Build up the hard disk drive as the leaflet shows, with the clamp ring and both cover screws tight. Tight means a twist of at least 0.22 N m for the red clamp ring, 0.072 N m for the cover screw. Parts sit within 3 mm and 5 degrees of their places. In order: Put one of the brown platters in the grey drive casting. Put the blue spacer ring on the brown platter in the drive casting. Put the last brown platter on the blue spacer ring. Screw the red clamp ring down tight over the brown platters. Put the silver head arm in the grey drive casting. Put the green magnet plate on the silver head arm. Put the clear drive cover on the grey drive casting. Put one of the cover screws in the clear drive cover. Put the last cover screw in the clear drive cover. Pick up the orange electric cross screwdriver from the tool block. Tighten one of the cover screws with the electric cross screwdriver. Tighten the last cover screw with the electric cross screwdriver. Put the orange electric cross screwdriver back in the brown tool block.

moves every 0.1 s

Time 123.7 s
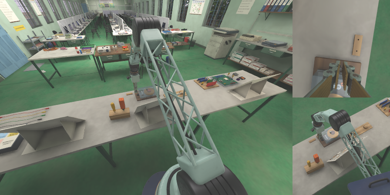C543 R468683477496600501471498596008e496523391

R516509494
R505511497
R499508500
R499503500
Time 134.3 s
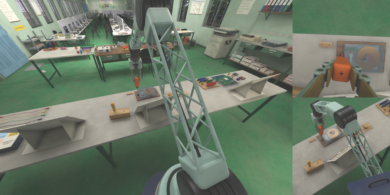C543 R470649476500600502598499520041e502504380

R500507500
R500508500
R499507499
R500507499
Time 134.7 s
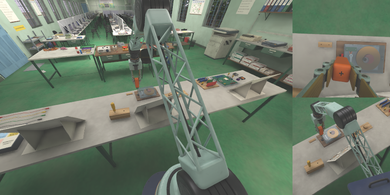C543 R470650476501600503598499520041e501505381

hold
R500506500
hold
hold
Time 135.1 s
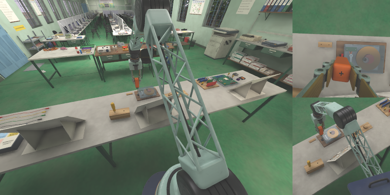C543 R470650476501600502598499520041e501505381

R500506499
hold
hold
hold
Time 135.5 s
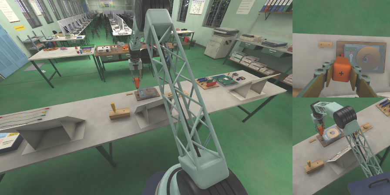C543 R471650476501600503598499520041e501505381

hold
hold
R500506499
hold
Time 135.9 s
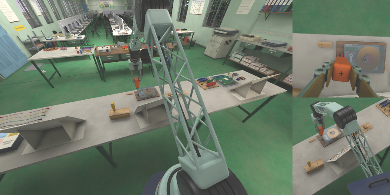C543 R471650476501600503598499520041e501505381

hold
R499506500
hold
hold
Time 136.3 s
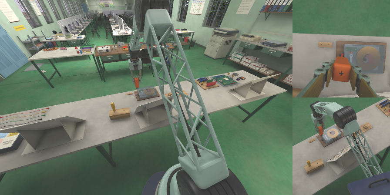C543 R470650476501600502598499520041e501506381

R500506499
hold
hold
hold
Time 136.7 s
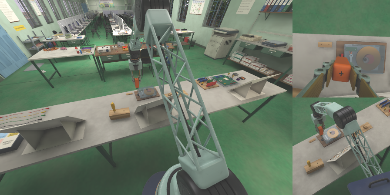C543 R470651476501600503598499520041e501505381

R500506499
hold
R500506500
hold
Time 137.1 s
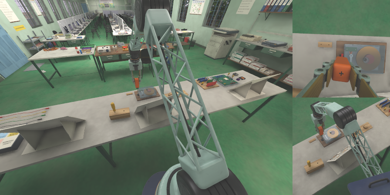C543 R471651476501600503598499520041e501505381

hold
R500506499
hold
hold
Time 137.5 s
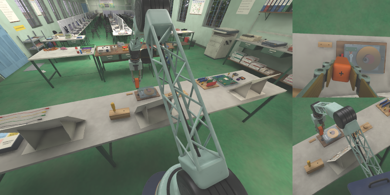C543 R471651476501600503598499520041e501506381

hold
R500506499
hold
hold
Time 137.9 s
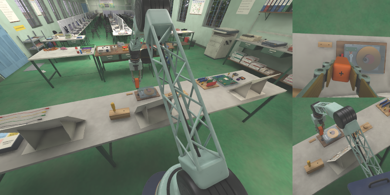C543 R471651476501600503598499520041e501505381

R499506500
hold
hold
hold
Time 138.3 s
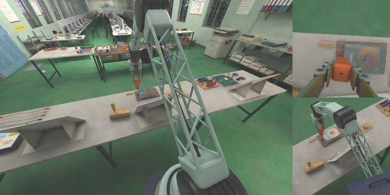C543 R470651476501600502598499521041e501506381

hold
hold
hold
hold
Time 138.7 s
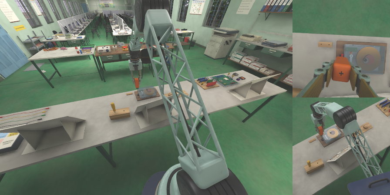C543 R470651476501600503598499521041e501506381

hold
hold
hold
hold
hold
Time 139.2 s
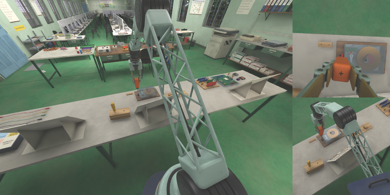C543 R470651476501600503598499520041e501506381

hold
hold
hold
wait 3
R500506499
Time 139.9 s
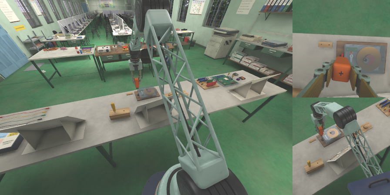C543 R470651476500600503598499520041e501506381

hold
hold
hold
hold
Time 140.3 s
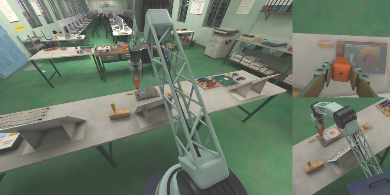C543 R470651476500600503598499520041e501506381

hold
R500505500500497500500
R500504500500494500500
hold
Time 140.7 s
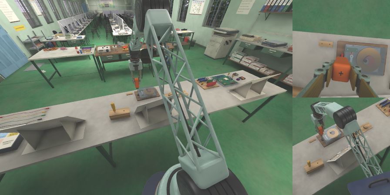C543 R470651476500600503597499525041e501506381

R500502500500498500500
R501496500
R501486500
R501468500
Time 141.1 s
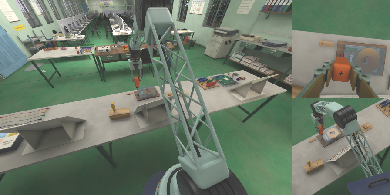C543 R471648476500600503597499526041e502504380

R503455501
R516454504499501500500
R530463508
R542477513499501501500
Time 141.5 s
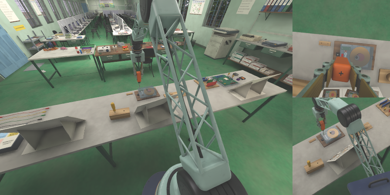C543 R479631478500600502597499525041e506497376

R549488516500502501500
R553495518
R555495518500502499500
R554495517
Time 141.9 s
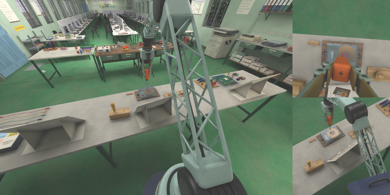C543 R501628485499600502597501523041e519498379

R552497517501502499500
R551503517501502499500
R548510516
R535523512
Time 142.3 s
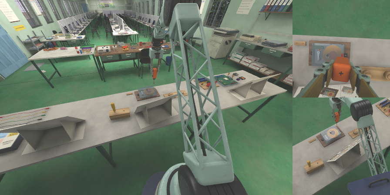C543 R521631492499600502598501521041e530501383

R521533507501501499500
R509537503501501498500
R502532499
R498523499
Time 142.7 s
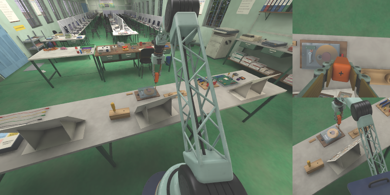C543 R525645493500600502598500520041e533508388

R498513499
R499505499
hold
hold
hold
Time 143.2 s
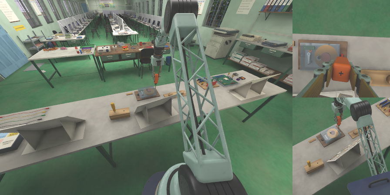C543 R525648493500600502598500520041e532509389

R500501500
R499503500
R499506500
R499508500
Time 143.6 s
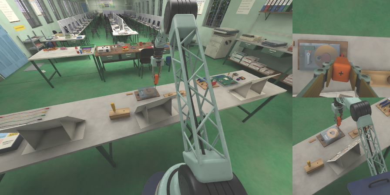C543 R525649493500600502598499520041e532510390

R500508500
hold
hold
hold
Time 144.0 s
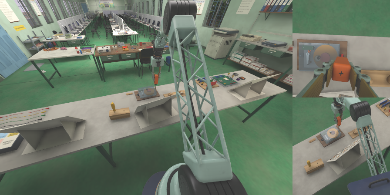C543 R525650493501600502598499520041e532510390

hold
hold
hold
hold
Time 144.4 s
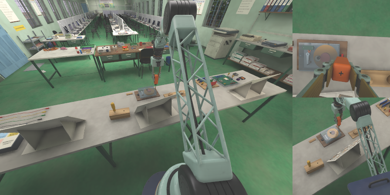C543 R525650493501600502598499520041e532510390

hold
hold
hold
hold
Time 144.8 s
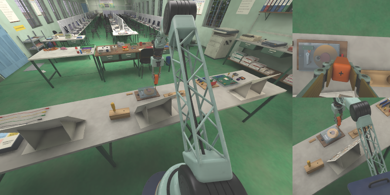C543 R525650493501600502598499520041e532510390

R500506500
hold
hold
hold
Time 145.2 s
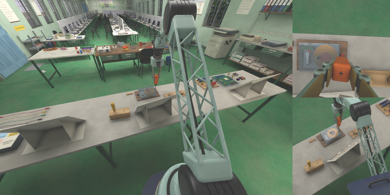C543 R525650493501600502598499520041e532511390

hold
hold
R500506500
hold
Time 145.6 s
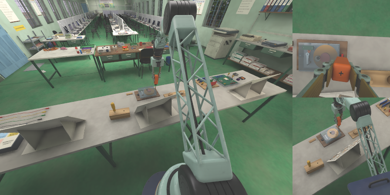C543 R525651493501600502598499520041e532511391

hold
R499505500
hold
hold
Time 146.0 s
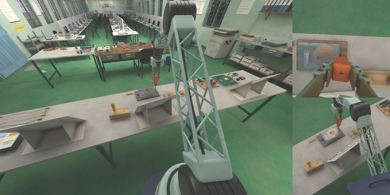C543 R525651493501600502598498520041e532511390

R500505500
R500506500
hold
R500505500
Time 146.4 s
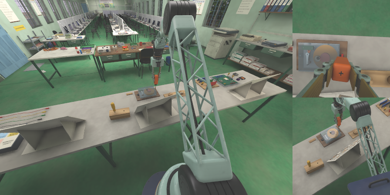C543 R525651493501600502598499520041e532511391

hold
R500505500
hold
R500506500
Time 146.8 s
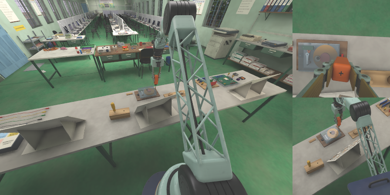C543 R525651493501600502598499520041e532511391

hold
hold
R500505500
hold
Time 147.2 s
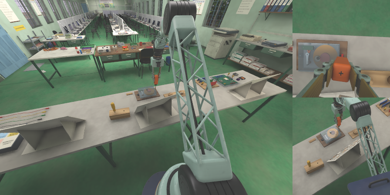C543 R525651493501600502598499520041e532511391

hold
hold
R499506499
hold
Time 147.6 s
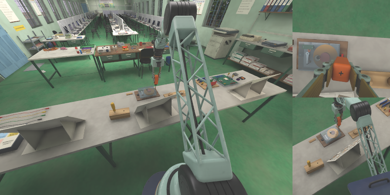C543 R525651493500600502598499522041e532511391

hold
R499505500
hold
hold
hold
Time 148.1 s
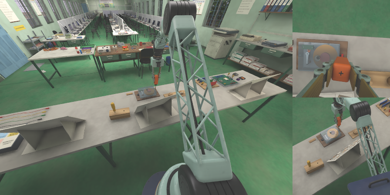C543 R525651493501600502598499522041e532511391

hold
R500505500500495501500
R500504500500490501500
R500503499501491501500
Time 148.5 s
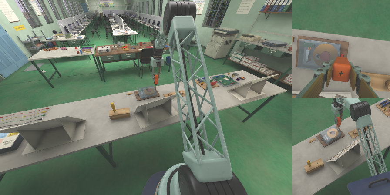C543 R525651493501600502595499530041e532511391

R500501499
R500494499
R499484500
R499465499
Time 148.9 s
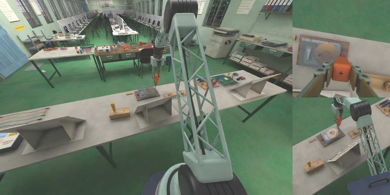C543 R525647492500600503595499532041e532509389

R498454496
R489455487499501500500
R477466476499501500500
R467480467
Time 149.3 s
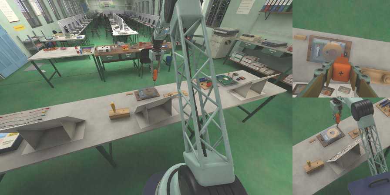C543 R518631486500600503595499531041e530498381

R463490460499501500500
R461498459499502500500
R460501458498502500500
R461500458
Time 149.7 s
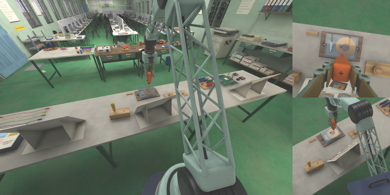C543 R502631469501600504596498528041e521487370

R462500458498502501500
R461500457498502501500
R460500457498502501500
R460501457
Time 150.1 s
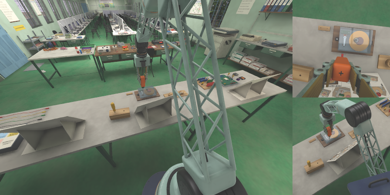C543 R485631451500600504597498526041e513480359

R461500458498502501500
R461501458
R460500458498502501500
R460500458
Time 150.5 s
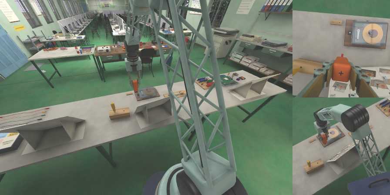C543 R468632434500600504597499523041e504474350

R461500459499502501500
R462501459
R462501459498501501500
R462501459498501500500
